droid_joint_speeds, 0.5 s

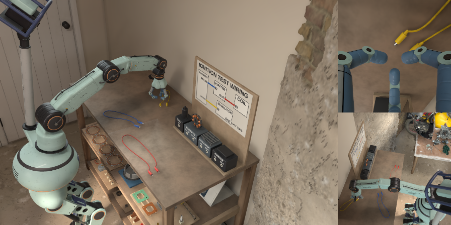R joints -6 52 44 -1 74 27, 656 64 76, 1 0 -100, 93 -36 1, 25, tips 0 -21 133, 18 10 132, -18 10 133. Torso joints 244. Base. Camera -292 -1455 1258, 45 67 -59, 83 -55 1

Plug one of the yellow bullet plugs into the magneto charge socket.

[-0.01, 0.06, -0.09, 0.00, 0.04, 0.65, 0.82, 0.000, 0.000, 0.000, 0.000, 0.000, 0.000, 0.000, 0.000, 0.000, 0.000, 0.000, 0.000, 0.000]
